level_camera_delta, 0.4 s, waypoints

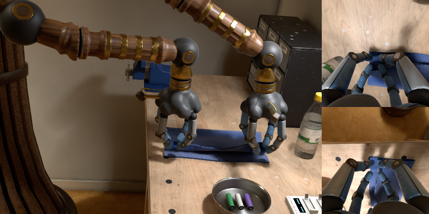R 92 657 1049, 0 100 0, 68 0 73, 30, tips 0 -25 179, 25 0 179, 0 25 179, -24 0 179. L 358 656 1053, 12 99 -7, -67 3 -74, 30, tips 0 25 179, 25 0 179, 0 -25 179, -25 0 179. Camera 1586, 4 46 89, 100 -8 0

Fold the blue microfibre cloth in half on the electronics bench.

R499448510500500500501t500500500i501499500m500501500r500500500 L500448516500500500500t500501499i501500500m500499500r500500500
